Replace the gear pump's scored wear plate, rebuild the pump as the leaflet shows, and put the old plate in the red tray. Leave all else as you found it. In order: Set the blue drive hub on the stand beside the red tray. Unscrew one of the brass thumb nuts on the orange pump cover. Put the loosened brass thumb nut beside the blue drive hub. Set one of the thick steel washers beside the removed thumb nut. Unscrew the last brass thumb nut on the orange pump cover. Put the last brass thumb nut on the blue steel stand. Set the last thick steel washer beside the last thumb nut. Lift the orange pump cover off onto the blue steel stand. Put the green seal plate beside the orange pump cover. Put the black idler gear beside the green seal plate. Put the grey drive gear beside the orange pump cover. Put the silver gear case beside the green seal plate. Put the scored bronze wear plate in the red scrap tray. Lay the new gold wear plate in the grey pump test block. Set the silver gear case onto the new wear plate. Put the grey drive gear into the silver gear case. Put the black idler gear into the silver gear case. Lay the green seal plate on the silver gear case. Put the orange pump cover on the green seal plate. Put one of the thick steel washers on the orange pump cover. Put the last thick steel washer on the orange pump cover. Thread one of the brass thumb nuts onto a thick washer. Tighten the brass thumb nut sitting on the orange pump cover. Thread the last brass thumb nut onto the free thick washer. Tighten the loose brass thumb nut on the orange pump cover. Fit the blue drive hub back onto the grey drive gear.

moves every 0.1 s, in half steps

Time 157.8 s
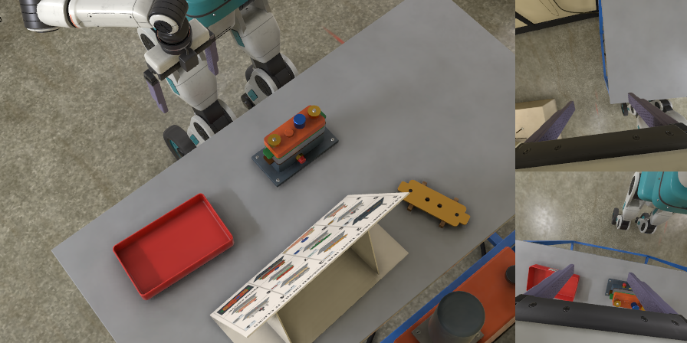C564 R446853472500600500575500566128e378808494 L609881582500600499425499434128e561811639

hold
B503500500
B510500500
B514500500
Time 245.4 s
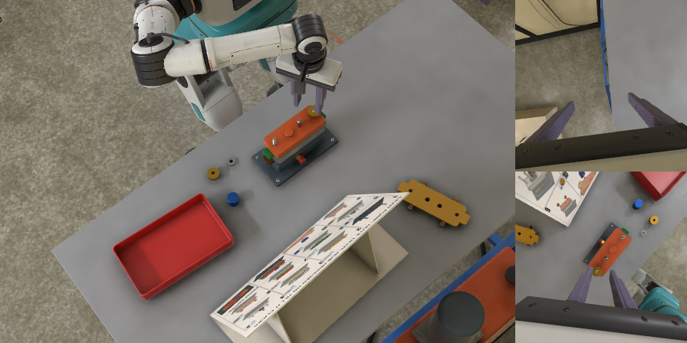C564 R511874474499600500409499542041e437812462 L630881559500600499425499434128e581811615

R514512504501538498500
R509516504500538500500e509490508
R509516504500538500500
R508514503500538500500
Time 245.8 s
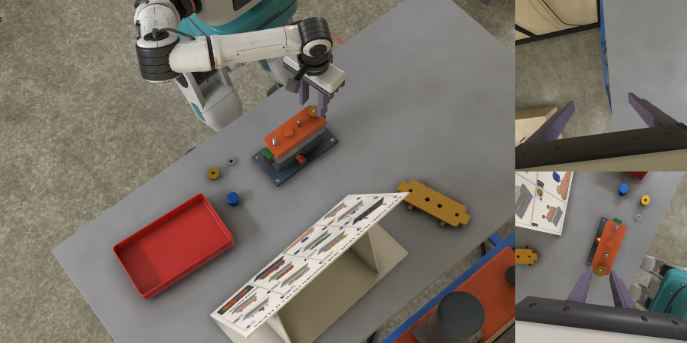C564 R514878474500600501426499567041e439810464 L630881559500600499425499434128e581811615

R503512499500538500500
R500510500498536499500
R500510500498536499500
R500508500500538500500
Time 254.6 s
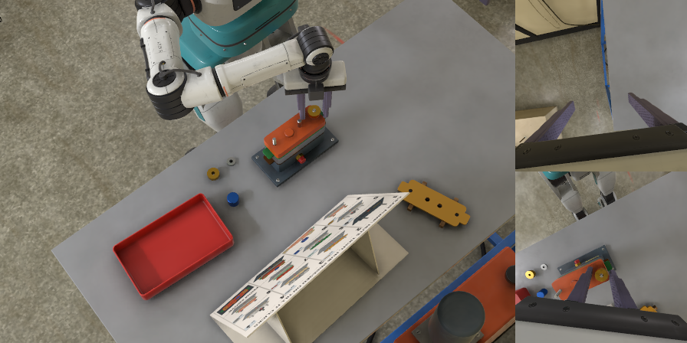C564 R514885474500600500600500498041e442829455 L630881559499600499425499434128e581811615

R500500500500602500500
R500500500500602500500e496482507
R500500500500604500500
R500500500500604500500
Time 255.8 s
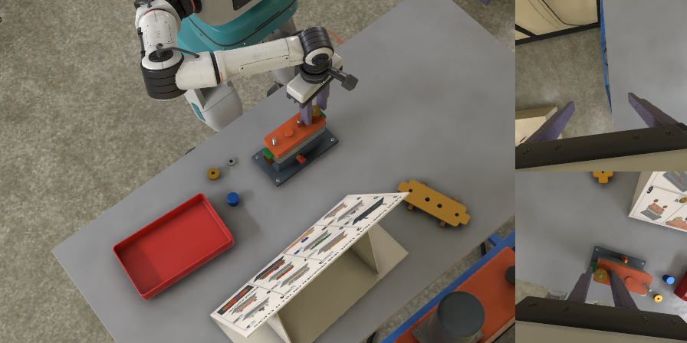C564 R514885474499600500425500433041e440818459 L630881559500600499425499434128e581811615

R500498500500602500500
R500500500500602500500
R502500501500604500500
R500500500500604500500
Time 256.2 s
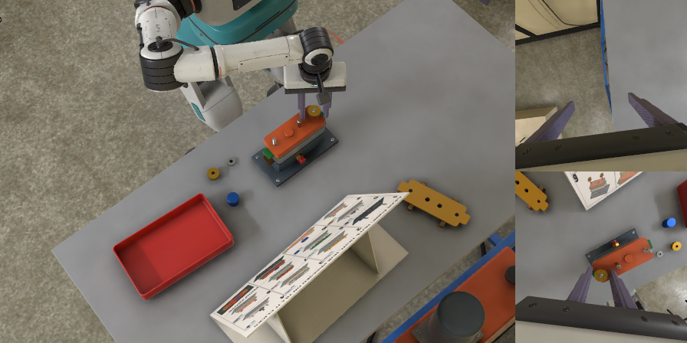C564 R514885474500600501400500507041e440814461 L630881559500600499425499434128e581811615

R500500500500604500500e499472519
R499500502499602502500
R502498501500600500500
R502500501500586500500
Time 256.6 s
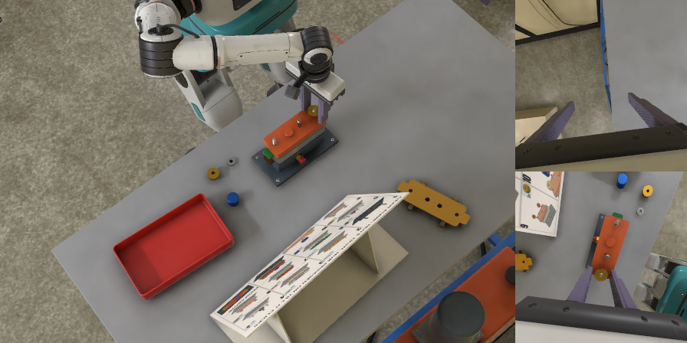C564 R514885474500600501433500574041e440808465 L630881559500600499425499434128e581811615

R498500499500570500500e502472523
R498500499500548500500
R500500500500526500500
R500500500500512500500
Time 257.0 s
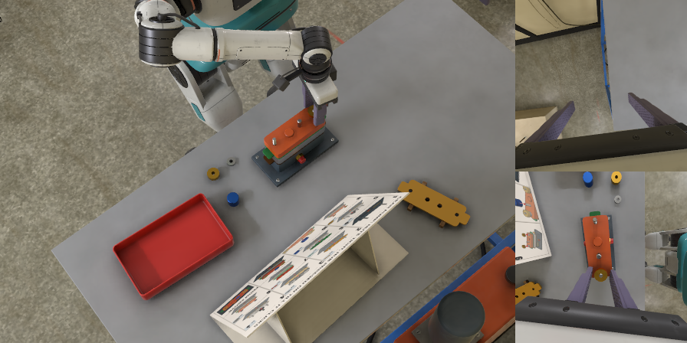C564 R514885474500600500459500591041e440804468 L630881559500600499425499434128e581811615

hold
hold
R500500500500498500460
hold
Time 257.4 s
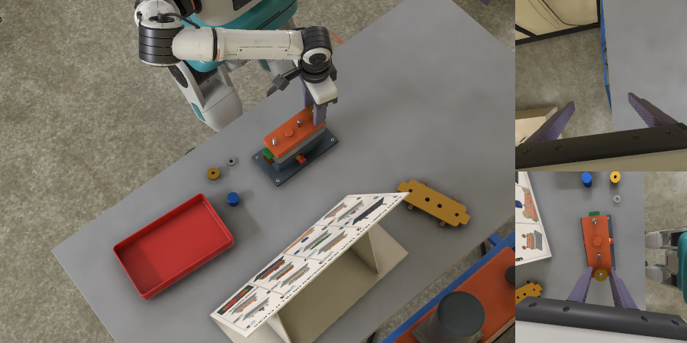C564 R514885474500600500460500591041e440804469 L630881559500600499425499434128e581811615

hold
hold
hold
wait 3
R500500500500478500500
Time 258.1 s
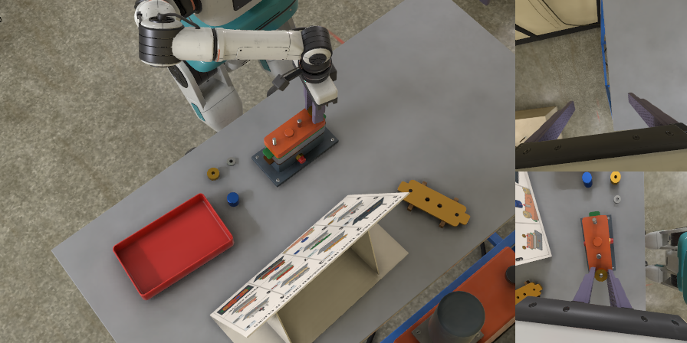C564 R514885474500600500459500591029e440804469 L630881559500600499425499434128e581811615

R500500500500452500500
R500500500500426500500
R500500500500406500500
R500500500500398500500
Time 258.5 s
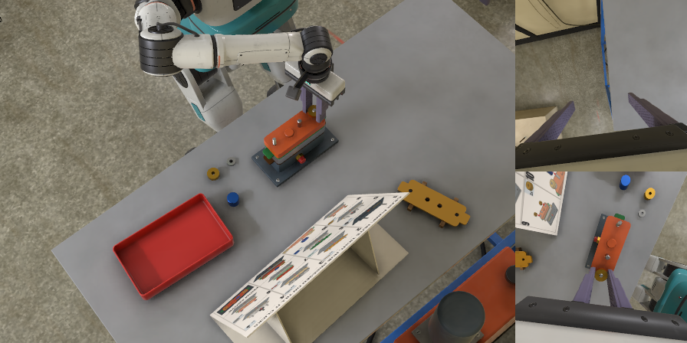C564 R514885474500600500418500558029e440808465 L630881559500600499425499434128e581811615

R500500500500396500500
R500500500500396500500e500520486
R500500500500394500500
R500500500500394500500
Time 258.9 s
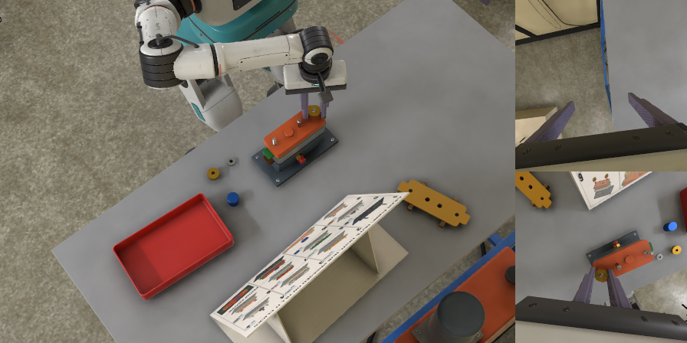C564 R514885475500600500402500481029e440814461 L630881559500600499425499434128e581811615

R500500500500396500500
R498500499500396500500
R498500499500396500500e501518491
R498500499500396500500
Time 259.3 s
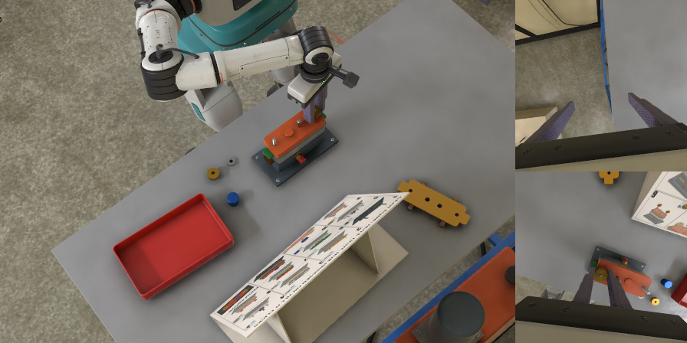C564 R514885474500600500445500416029e440819459 L630881559499600499425499434128e581811615

R498500499500394500500
R498500499500394500500
R498500499500396500500e502514494
R498500499500396500500
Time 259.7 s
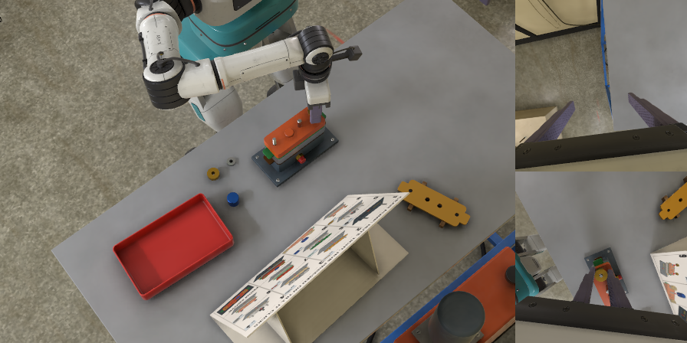C564 R513885474500600500523500403029e441823457 L630881559499600499425499434128e581811615

R498500499500394500500
R498500499500394500500
R498500499500396500500
R498500499500396500500e502512497
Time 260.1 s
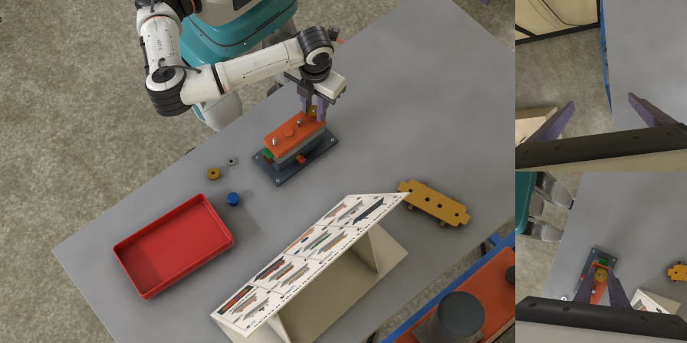C564 R514885474500600500586500449029e442828455 L630881559500600499425499434128e581811615

R498498499500396500500
R498500499500396500500
R498500499500394500500
R498500499500394500500e502510497
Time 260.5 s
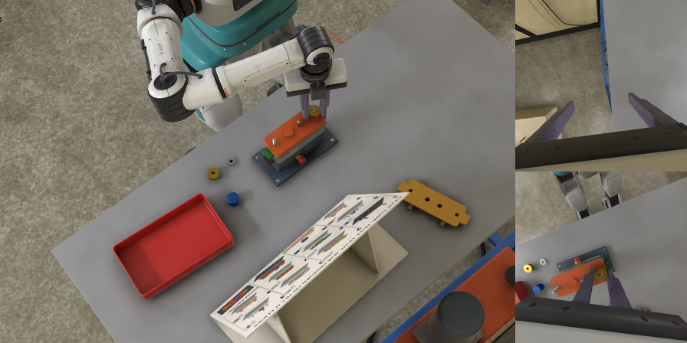C564 R514885474500600500596500527029e443831454 L630881559499600499425499434128e581811615

R498500499498396499500
R498500499498396499500
R498498499500398500500
R498500499500412500500
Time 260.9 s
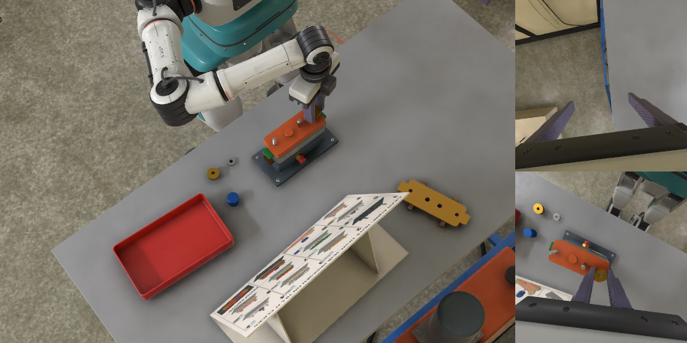C564 R514885474501600500548500588029e443834453 L630881559500600499425499434128e581811615

R498500499500430500500
R498500499500454500500
R498500499500476500500
hold
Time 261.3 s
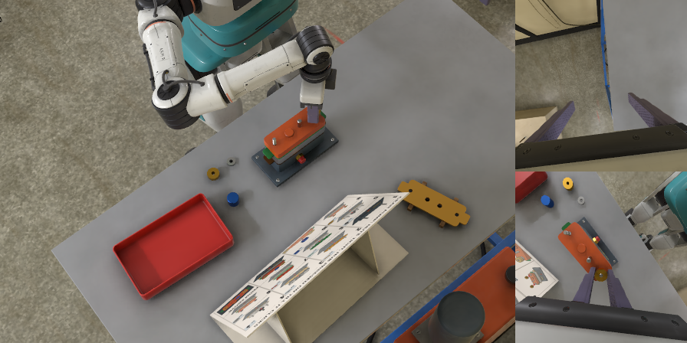C564 R514885474501600500512500599029e444836453 L630881559500600499425499434128e581811615

R498500499500498500500
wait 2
R498500499500502500515
R498500499500502500512
hold
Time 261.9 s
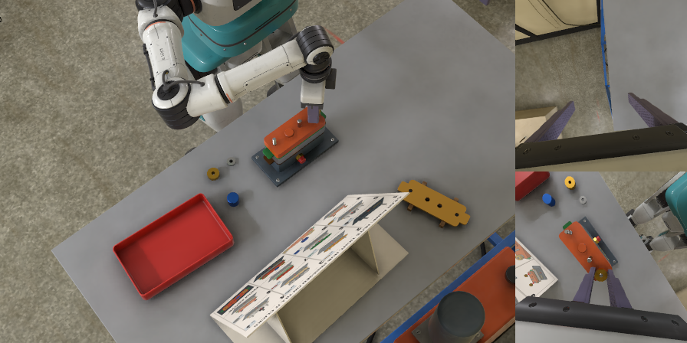C564 R514885474501600500511500599028e444836453 L630881559500600499425499434128e581811615

hold
hold
hold
hold
hold
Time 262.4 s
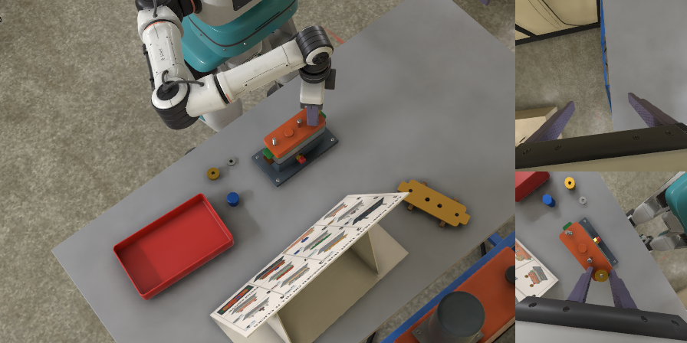C564 R514885474501600500511500599040e444836453 L630881559500600499425499434128e581811615

R500500500500528500500e499488502
R500500500500558500500
R500500500500580500500
R500500500500596500500
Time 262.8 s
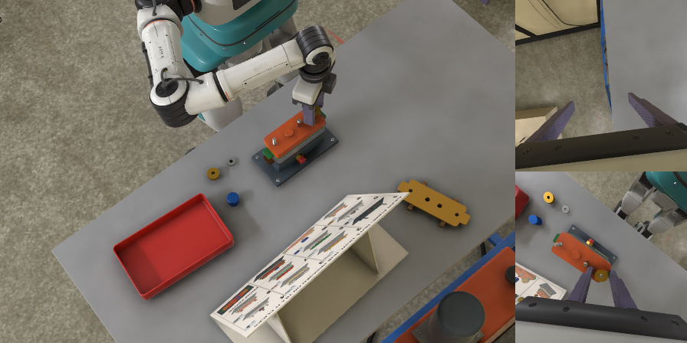C564 R514885474501600500548500588040e443834453 L630881559500600499425499434128e581811615

R500500500500602500500e497484505
R500500500500602500500
R500498500500604500500
R502498501500604500500
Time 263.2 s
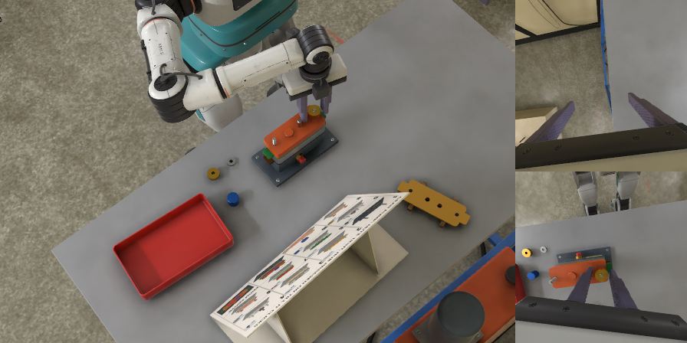C564 R514885474500600499596500528041e442831454 L630881559500600499425499434128e581811615

R500500500501602498500e494482506
R500502500501602498500
R500500500500604500500
R500500500500604500500
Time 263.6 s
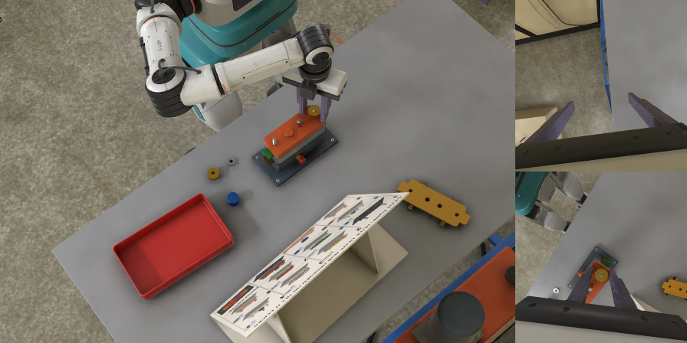C564 R513885474500600499587500451041e442827455 L630881559500600499425499434128e581811615

R500500500500604500500e494480506
R499500502500604500500
R499498502500602500500
R500500500501602498500
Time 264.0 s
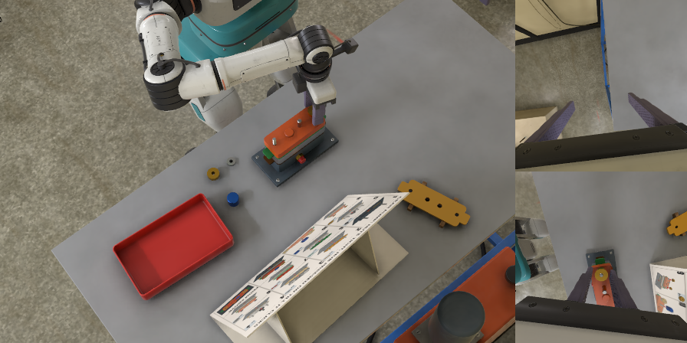C564 R513885474499600500526500403040e441823457 L630881559500600499425499434128e581811615

R501500498500604500500e494478508
R500500500500604500500
R502500501500604500500
R500500500500602500500
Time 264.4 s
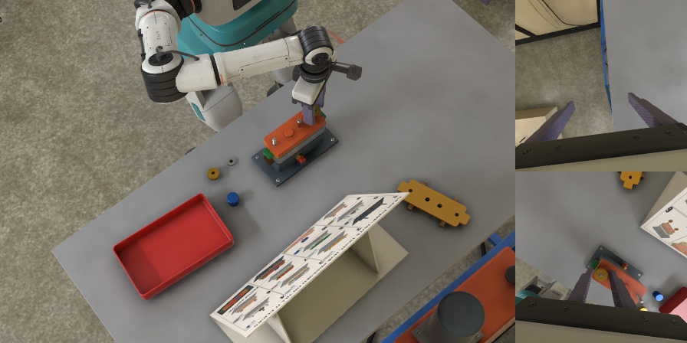C564 R513885474500600500448500414041e440819458 L630881559500600499425499434128e581811615

R500500500500602500500e498476513
R502500501500604500500
R500500500500604500500
R500500500500602500500
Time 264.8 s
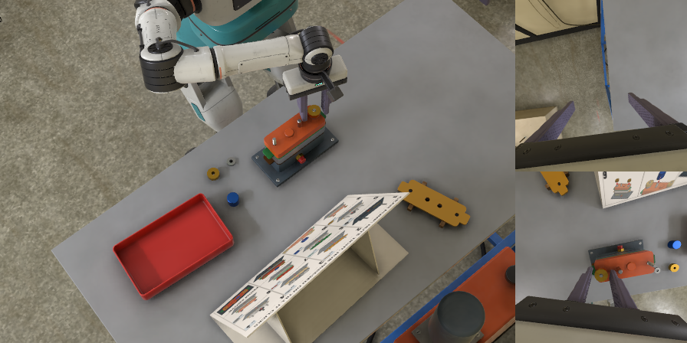C564 R514885475500600501403500477041e440814461 L630881559499600499425499434128e581811615

R500500500500602500500
R500500500499604502500e501470520
R500500500500604500500
R500500500500600500500
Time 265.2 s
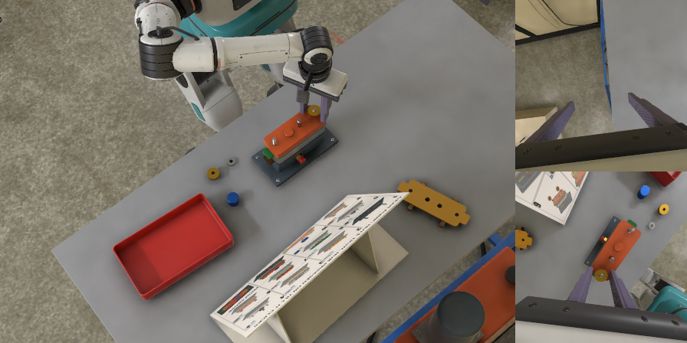C564 R514885474500600500415500553041e440809465 L630881559500600499425499434128e581811615

R500500500500586500500
R500498500500570500500
R500498500500546500500
R500500500500526500500
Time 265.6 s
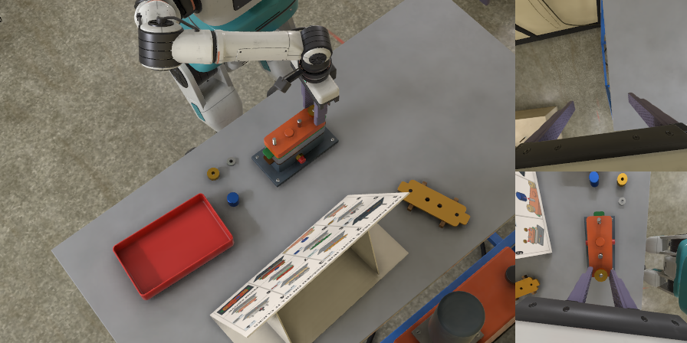C564 R514885474500600500455500589040e440805468 L630881559500600499425499434128e581811615

R500500500500512500500
hold
hold
R500500500500500500460
hold
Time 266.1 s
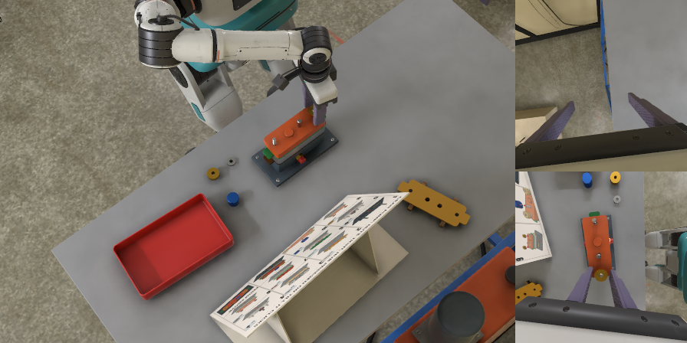C564 R514885474500600500460500592040e440805468 L630881559500600499425499434128e581811615

hold
hold
hold
hold
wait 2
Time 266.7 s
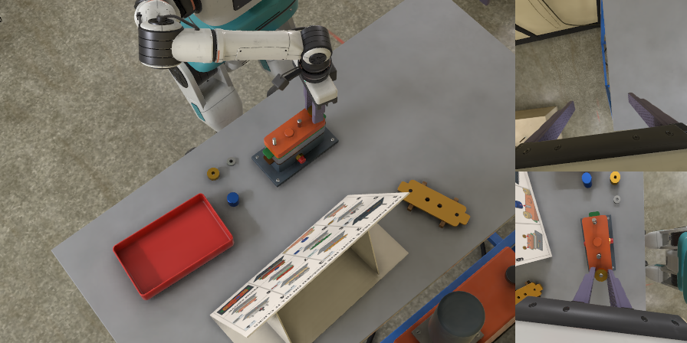C564 R514885474500600500460500592029e440805468 L630881559500600499425499434128e581811615

R500500500500478500500
R500500500500452500500
R500500500500426500500
R500500500500406500500
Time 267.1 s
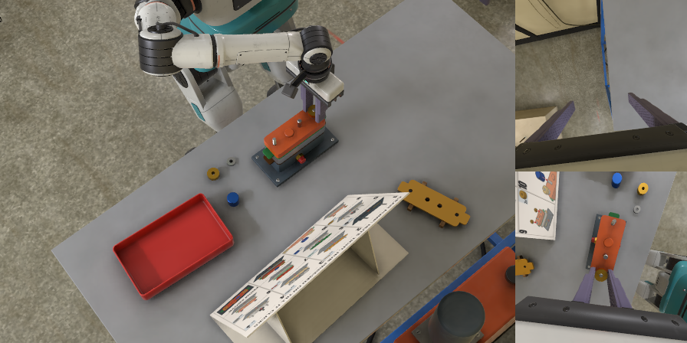C564 R514885474500600500425500566029e440807466 L630881559500600499425499434128e581811615

R500500500500396500500e500520486
R500500500500394500500
R500500500500396500500
R500500500500396500500
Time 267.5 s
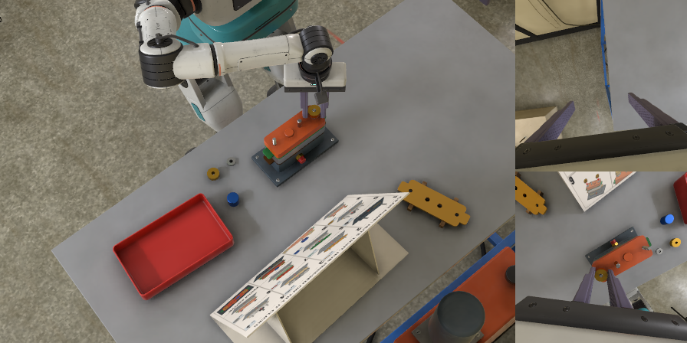C564 R514885475500600500400500491029e440813462 L630881559500600499425499434128e581811615

R500500500500396500500
R500500500500396500500
R500500500500394500500e501518491
R500502500500394500500
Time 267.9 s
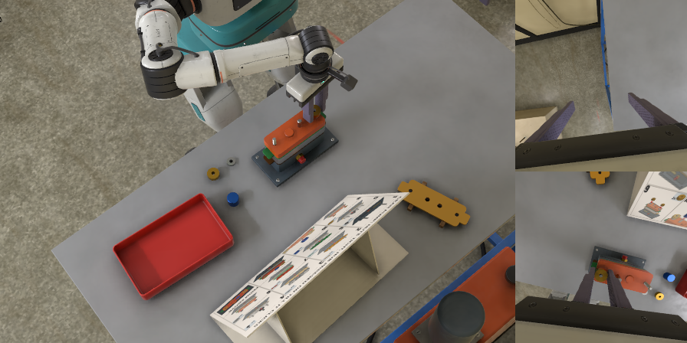C564 R514885474500600500438500422029e440818459 L630881559500600499425499434128e581811615

R498502499500396500500
R498500499500396500500
R498500499500394500500
R498500499500394500500e502514494
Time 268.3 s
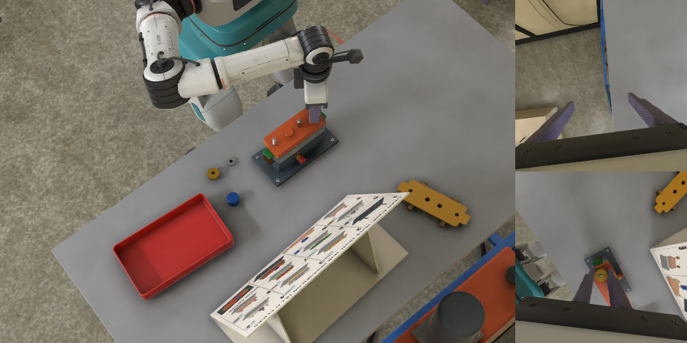C564 R513885474500600500514500401029e441823457 L630881559500600499425499434128e581811615

R498500499500396500500
R498500499500396500500
R498500499500396500500
R498500499500396500500e502514494
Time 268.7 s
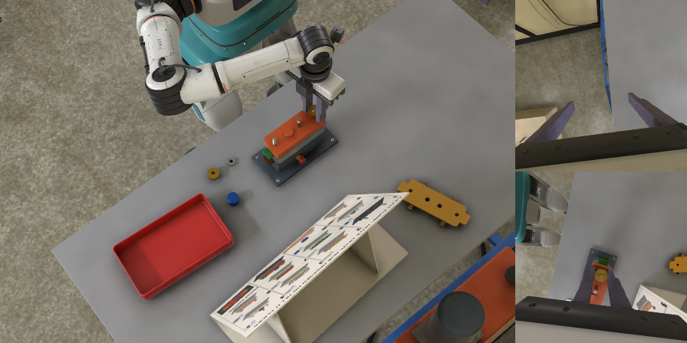C564 R514885474500600500581500441029e442827455 L630881559500600499425499434128e581811615

R498500499500394500500
R498500499500394500500
R498500499500396500500
R498500499500396500500e502512497
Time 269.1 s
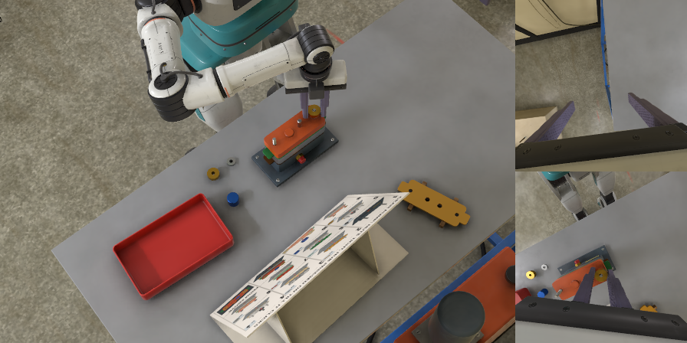C564 R514885474500600500598500517029e443830454 L630881559500600499425499434128e581811615

R498500499500394500500
R498500499500394500500
R498500499500396500500
R498500499500398500500e501510498
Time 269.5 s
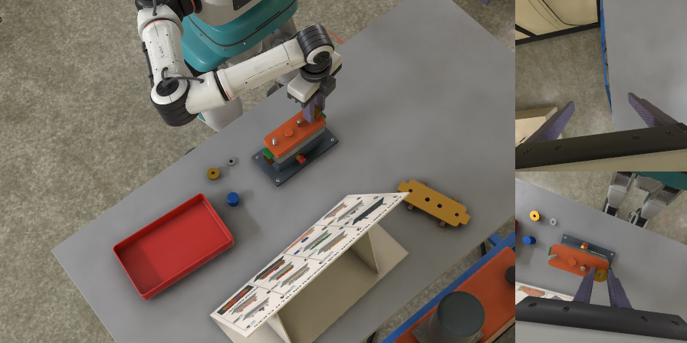C564 R514885474500600500556500583029e443834453 L630881559499600499425499434128e581811615

R498500499500412500500
R498500499500432500500
R498500499500456500500
R498500499500476500500
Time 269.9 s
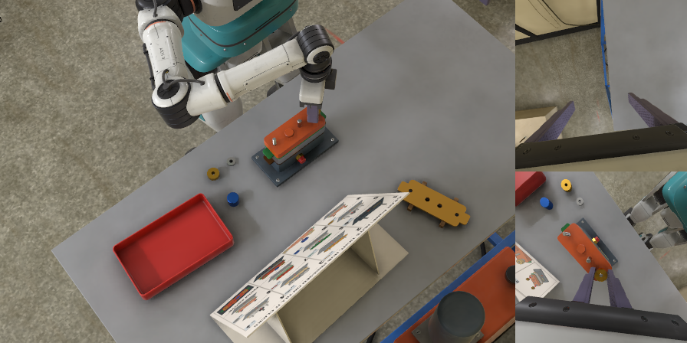C564 R514885474500600500514500599029e444835453 L630881559499600499425499434128e581811615

R498500499500490500500
hold
R498500499500500500500
hold
R498500499500500500514
R498500499500500500512
hold
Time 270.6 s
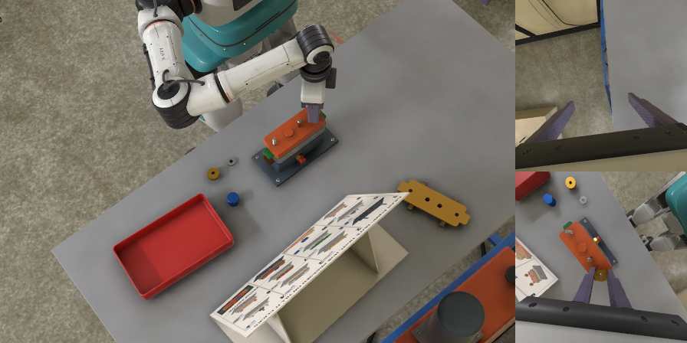C564 R514885474500600500510500600029e444836453 L630881559500600499425499434128e581811615

R498500499500502500500
hold
hold
hold
hold
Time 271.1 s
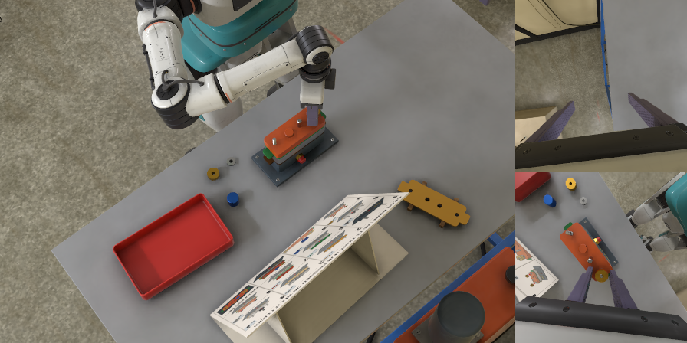C564 R514885474500600500511500599041e444836453 L630881559500600499425499434128e581811615

hold
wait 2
R500500500500528500500
R500500500500558500500
R500500500500580500500e496484502
